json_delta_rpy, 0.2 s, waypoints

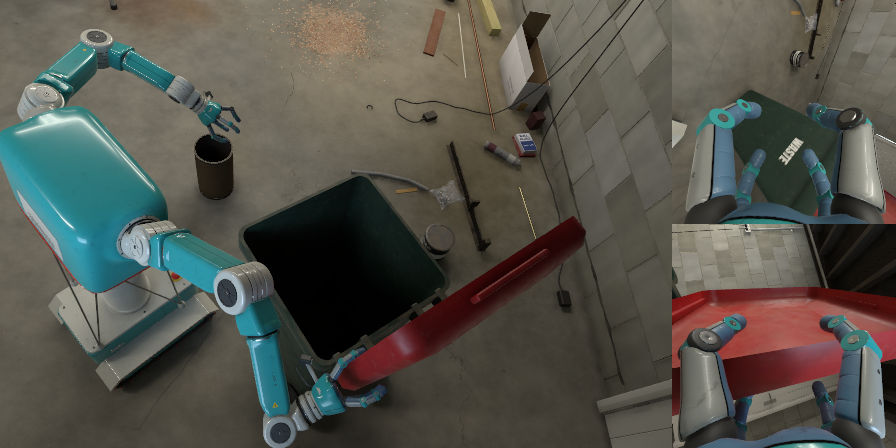R 210 -834 1088, 93 -23 27, -35 -72 60, 104, tips 0 -59 123, 57 0 124, 0 59 123, -59 0 123. L 545 64 753, 47 -58 -66, 88 29 38, 67, tips 0 40 123, 41 0 123, 0 -41 123, -40 0 123. Camera -135 -841 2111, 45 26 -86, 71 -68 17

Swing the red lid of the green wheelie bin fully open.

{"right": {"position": {"x": -5.4, "y": -21.9, "z": -4.1}, "rotation": {"roll": 5.0, "pitch": -2.0, "yaw": -0.6}, "grip": 0.84, "thumb": {"thumb_x": 0.0, "thumb_y": 0.0, "thumb_z": -0.1}, "index": {"index_x": 1.7, "index_y": 0.0, "index_z": 0.0}, "middle": {"middle_x": 0.0, "middle_y": 0.3, "middle_z": 0.0}, "ring": {"ring_x": -0.3, "ring_y": 0.0, "ring_z": 0.0}}, "left": {"position": {"x": 4.9, "y": 40.3, "z": -38.0}, "rotation": {"roll": 4.0, "pitch": 3.2, "yaw": 3.1}, "thumb": {"thumb_x": 0.0, "thumb_y": 0.2, "thumb_z": 0.0}, "index": {"index_x": -0.4, "index_y": 0.0, "index_z": -0.5}, "middle": {"middle_x": 0.0, "middle_y": 0.2, "middle_z": 0.1}, "ring": {"ring_x": -0.2, "ring_y": 0.0, "ring_z": -0.4}}}
